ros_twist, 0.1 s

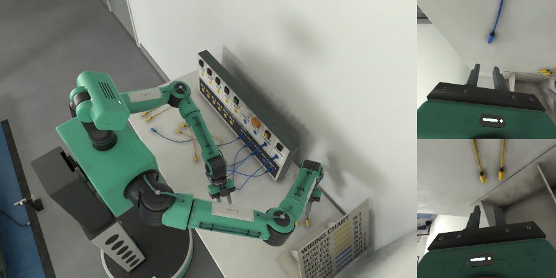R 584 -554 906, -47 -43 -77, 67 -74 0, 30. L 342 -318 904, -21 -61 -76, 94 -33 0, 32. Base. Camera -26 -627 2127, 37 43 -82, 77 -64 0

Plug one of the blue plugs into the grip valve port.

right_twist: {linear: {x: 0.000, y: 0.000, z: 0.000}, angular: {x: 0.00, y: 0.00, z: 0.00}}
right_gripper: {position: 0.030}
left_twist: {linear: {x: 0.004, y: 0.000, z: -0.100}, angular: {x: 0.00, y: 0.01, z: -0.14}}
left_gripper: {position: 0.035}
cmd_vel: {linear: {x: 0.000, y: 0.000}, angular: {z: 0.00}}
